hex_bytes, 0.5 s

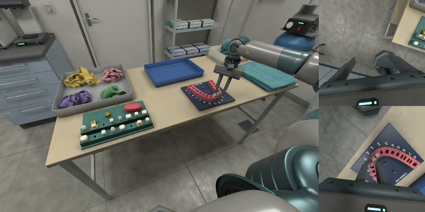R 350 461 595, 0 100 0, -80 0 60, 28. L -553 255 66, 0 100 0, 68 0 73, 128. Base. Head -28 44. Camera 519, 0 69 72, 100 0 0

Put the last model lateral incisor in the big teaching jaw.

82F81A6877FD80682CD238018057FF800800800000800800800800800
